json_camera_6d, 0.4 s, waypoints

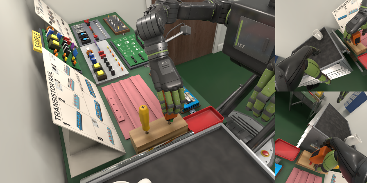R 103 26 617, 10 73 68, 34 62 -71, 67, tips 15 6 124, 21 87 125, 4 88 125, -13 88 121, -28 89 109. L 273 8 406, 10 73 68, 87 -40 30, 96, tips 15 12 123, 21 -106 124, 4 -106 125, -13 -107 122, -28 -104 102. Base. Camera 1431, -10 -73 -68
{"right": {"position": [0.103, 0.026, 0.617], "rotation": [0.936, -0.298, 0.185, 0.337, 0.618, -0.710], "gripper": 0.067, "thumb": [0.015, 0.006, 0.124], "index": [0.021, 0.087, 0.125], "middle": [0.004, 0.088, 0.125], "ring": [-0.013, 0.088, 0.121], "little": [-0.028, 0.089, 0.109]}, "left": {"position": [0.273, 0.008, 0.406], "rotation": [-0.488, -0.558, 0.671, 0.867, -0.398, 0.300], "gripper": 0.096, "thumb": [0.015, 0.012, 0.123], "index": [0.021, -0.106, 0.124], "middle": [0.004, -0.106, 0.125], "ring": [-0.013, -0.107, 0.122], "little": [-0.028, -0.104, 0.102]}, "base": [0.000, 0.000, 0.000]}

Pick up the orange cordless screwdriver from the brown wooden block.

{"right": {"position": [0.103, 0.026, 0.617], "rotation": [0.937, -0.297, 0.185, 0.336, 0.614, -0.714], "gripper": 0.055, "thumb": [0.015, 0.013, 0.124], "index": [0.021, 0.082, 0.125], "middle": [0.004, 0.083, 0.125], "ring": [-0.013, 0.083, 0.121], "little": [-0.028, 0.083, 0.109]}, "left": {"position": [0.273, 0.008, 0.406], "rotation": [-0.488, -0.558, 0.671, 0.867, -0.399, 0.299], "gripper": 0.096, "thumb": [0.015, 0.012, 0.123], "index": [0.021, -0.106, 0.124], "middle": [0.004, -0.106, 0.125], "ring": [-0.013, -0.107, 0.122], "little": [-0.028, -0.104, 0.102]}, "base": [0.000, 0.000, 0.000]}
